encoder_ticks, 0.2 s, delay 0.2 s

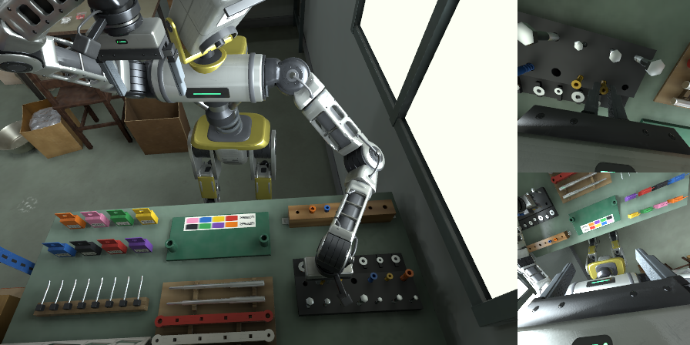R joints 138 20 -77 87 -41 115 -95, 275 -51 545, 0 0 -100, 0 -100 0, 110. L joints 42 45 -42 85 57 -96 31, 477 316 59, 0 0 -100, 11 -99 0, 16. Torso joints 448. Base. Camera 715 207 881, -58 -9 -81, -7 100 -6
3616,2270,1173,3042,1578,3358,967,110,2527,2556,1571,3021,2699,953,2403,16,448,0,0,2048

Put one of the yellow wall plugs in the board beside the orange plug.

3616,2270,1173,3042,1578,3358,967,110,2533,2558,1575,3029,2704,940,2406,0,448,0,0,2048
